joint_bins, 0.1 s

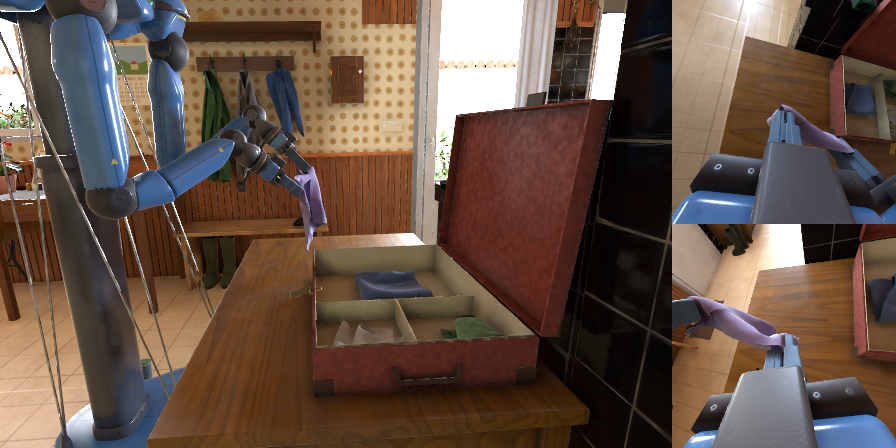R joints -46 -6 121 -19 -66 32, 450 71 222, 71 31 -63, 29 -95 -14, 6. L joints 1 -11 140 7 -85 1, 472 196 276, 69 -11 -72, -4 -99 11, 2. Torso joints 705. Base. Camera 505 -1019 388, 5 97 -24, 100 -6 -2

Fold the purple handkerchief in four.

125 131 129 123 119 138 1 132 126 126 133 130 127 16 128 128 128 128
